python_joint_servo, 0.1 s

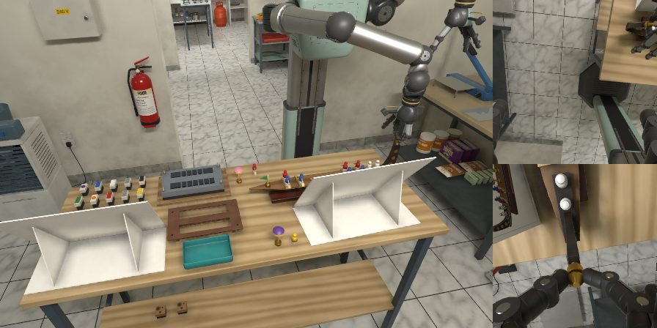R joints 95 -18 -117 55 -68 23 -7, 534 141 211, -5 2 -100, -99 11 5, 10, tips 0 -14 144, 23 86 142, 0 14 146, -23 78 145. L joints -7 142 18 121 -61 45 -125, 418 344 496, 0 0 -100, 0 -100 0, 126, tips 0 76 145, 23 -102 129, 0 -74 147, -23 -102 129. Torso joints 912. Base. Camera 1442 -633 850, -80 15 -58, 20 98 -3
right.servo_j([1.665, -0.323, -2.037, 0.964, -1.193, 0.398, -0.121])
right.gripper.move(0.010)
right.move_thumb(0.000, -0.014, 0.144)
right.move_index(0.023, 0.086, 0.142)
right.move_middle(0.000, 0.014, 0.146)
right.move_ring(-0.023, 0.078, 0.145)
left.servo_j([-0.115, 2.470, 0.307, 2.120, -1.071, 0.779, -2.180])
left.gripper.move(0.126)
left.move_thumb(0.000, 0.076, 0.145)
left.move_index(0.023, -0.102, 0.129)
left.move_middle(0.000, -0.074, 0.147)
left.move_ring(-0.023, -0.102, 0.129)
torso.move(0.912)
base.move(0.000, 0.000, 0.000)

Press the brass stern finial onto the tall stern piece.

right.servo_j([1.663, -0.322, -2.038, 0.963, -1.191, 0.396, -0.122])
right.gripper.move(0.000)
right.move_thumb(0.000, 0.004, 0.136)
right.move_index(0.023, 0.087, 0.141)
right.move_middle(0.000, -0.012, 0.132)
left.move_index(0.023, -0.103, 0.129)
left.move_ring(-0.023, -0.103, 0.129)
